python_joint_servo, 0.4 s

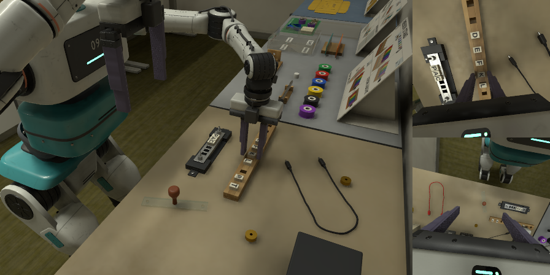R joints 115 34 -70 105 -59 115 -99, 347 -137 329, 0 0 -100, 0 100 0, 128. L joints 86 26 -91 83 87 -87 -37, 515 117 39, 0 0 -100, 100 -7 0, 36. Torso joints 258. Base. Camera 661 -628 613, -29 77 -57, 94 35 0
right.servo_j([2.008, 0.595, -1.229, 1.826, -1.023, 2.005, -1.723])
right.gripper.move(0.128)
left.servo_j([1.509, 0.451, -1.590, 1.447, 1.525, -1.520, -0.642])
left.gripper.move(0.036)
torso.move(0.258)
base.move(0.000, 0.000, 0.000)

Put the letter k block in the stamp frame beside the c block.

left.servo_j([1.501, 0.451, -1.592, 1.448, 1.517, -1.513, -0.641])
left.gripper.move(0.032)
